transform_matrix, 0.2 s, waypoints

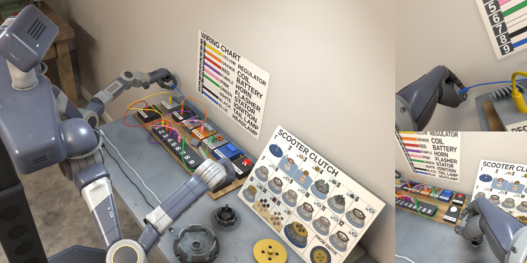R 460 -304 177, -1 55 -83, 100 2 0, 7, tips 15 31 125, 15 63 125, 6 44 75, -10 41 67, -21 39 59. L 731 353 60, 63 -21 -75, -77 -12 -62, 1, tips 15 -35 124, 16 -58 125, 6 -45 63, -10 -43 57, -22 -41 52. Base. Camera -139 -1023 1114, 46 62 -63, 82 -57 4
right matrix: -0.014 1.000 -0.009 0.460 0.833 0.016 0.553 -0.304 0.553 0.001 -0.833 0.177; gripper: 0.007; thumb: 0.015 0.031 0.125; index: 0.015 0.063 0.125; middle: 0.006 0.044 0.075; ring: -0.010 0.041 0.067; little: -0.021 0.039 0.059
left matrix: -0.040 -0.773 0.633 0.731 -0.972 -0.118 -0.205 0.353 0.233 -0.623 -0.747 0.060; gripper: 0.001; thumb: 0.015 -0.035 0.124; index: 0.016 -0.058 0.125; middle: 0.006 -0.045 0.063; ring: -0.010 -0.043 0.057; little: -0.022 -0.041 0.052
base: 0.000 0.000 0.000

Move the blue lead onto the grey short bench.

left matrix: -0.075 -0.690 0.720 0.730 -0.978 -0.090 -0.188 0.347 0.195 -0.718 -0.668 0.086; gripper: 0.000; thumb: 0.016 -0.042 0.122; index: 0.017 -0.052 0.123; middle: 0.006 -0.045 0.064; ring: -0.010 -0.042 0.056
